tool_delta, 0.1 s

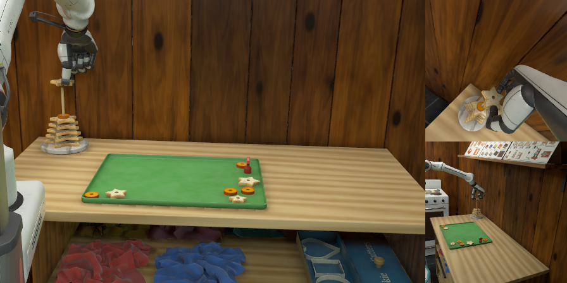R -438 368 1741, -11 99 -3, -11 2 99, 24, tips 23 34 155, 24 95 157, 9 64 89, -14 61 80, -31 59 72. Base. Camera 573, 1 29 96, 100 -3 0

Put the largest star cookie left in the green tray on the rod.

R505504501499500500485t502508498i501494498m500500500r500500500l501500500 B500500500
